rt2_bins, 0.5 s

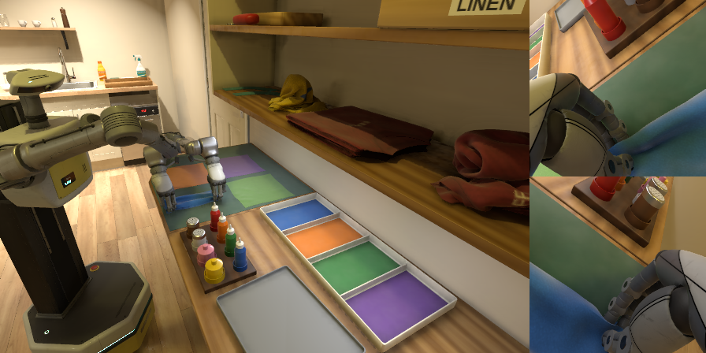R 488 11 15, 0 2 -100, 49 -87 -2, 4, tips 17 41 133, 25 61 135, 7 62 134, -11 45 63. L 663 105 15, 0 1 -100, -49 87 1, 5, tips 17 -41 133, 25 -62 135, 7 -63 134, -11 -45 64. Base. Camera 902 -1001 699, -2 89 -46, 100 3 2

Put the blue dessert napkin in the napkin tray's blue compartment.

0 128 128 128 128 128 128 255 129 138 124 128 123 126 128 123 126 128 128 128 128 128 128 128 128 128 255 129 118 125 127 133 126 128 133 126 128 129 128 128 128 128
